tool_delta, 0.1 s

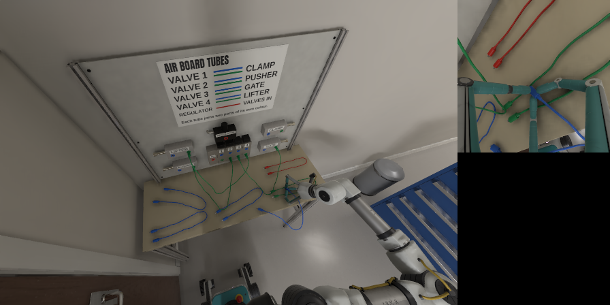R 311 877 394, -32 84 44, 50 54 -68, 13, tips 0 -13 167, 11 6 168, -12 6 167. Base. Head -16 53. Camera 866, 0 80 60, 100 1 0

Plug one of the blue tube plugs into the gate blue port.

R500501502500500500487t500505498i495497497m506497498 B500500500 E500500
